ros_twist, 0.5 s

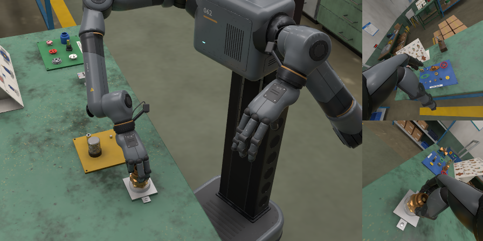R 497 29 72, 0 0 -100, 28 96 0, 39, tips 17 19 123, 26 75 125, 6 74 124, -14 43 56. L 451 404 431, 0 0 -100, -100 0 0, 96, tips 17 13 122, 29 -106 123, 6 -107 125, -18 -107 121. Base. Camera 1121 857 1106, -54 -56 -63, -73 68 2

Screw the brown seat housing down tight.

right_twist: {linear: {x: 0.000, y: 0.001, z: 0.001}, angular: {x: 0.00, y: 0.01, z: -0.89}}
right_gripper: {position: 0.024}
right_thumb: {thumb_x: 0.002, thumb_y: -0.004, thumb_z: 0.001}
right_index: {index_x: 0.000, index_y: 0.002, index_z: 0.000}
right_middle: {middle_x: 0.000, middle_y: 0.002, middle_z: 0.001}
right_ring: {ring_x: 0.000, ring_y: 0.000, ring_z: 0.000}
left_twist: {linear: {x: 0.000, y: 0.000, z: 0.000}, angular: {x: 0.00, y: 0.00, z: 0.00}}
left_gripper: {position: 0.096}
left_thumb: {thumb_x: 0.000, thumb_y: 0.000, thumb_z: 0.000}
left_index: {index_x: 0.000, index_y: 0.000, index_z: 0.000}
left_middle: {middle_x: 0.000, middle_y: 0.000, middle_z: 0.000}
left_ring: {ring_x: 0.000, ring_y: 0.000, ring_z: 0.000}
cmd_vel: {linear: {x: 0.000, y: 0.000}, angular: {z: 0.000}}
